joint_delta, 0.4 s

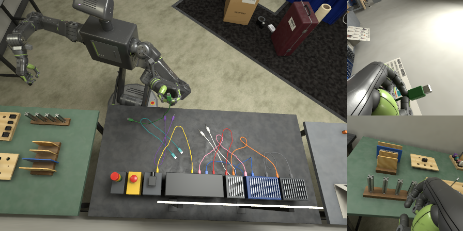R joints -46 74 67 129 91 -69 38, 360 -347 231, 4 38 -93, 100 -7 1, 4, tips 17 33 106, 18 61 108, 6 44 74, -10 40 66, -21 39 59. L joints 42 58 -2 132 -17 -93 141, 421 480 540, 90 25 36, 27 -96 1, 0, tips 17 -37 106, 19 -52 108, 6 -45 63, -10 -43 56, -22 -42 51. Torso joints 409. Base. Camera 779 559 1258, -40 -6 -92, -28 96 6

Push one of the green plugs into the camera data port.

R500500500500501500500500t500500500i500500500m500500500r500500500l500500500 L819456364405451471381500t502495497i501505497m500500500r500500500l500500500 B500500500
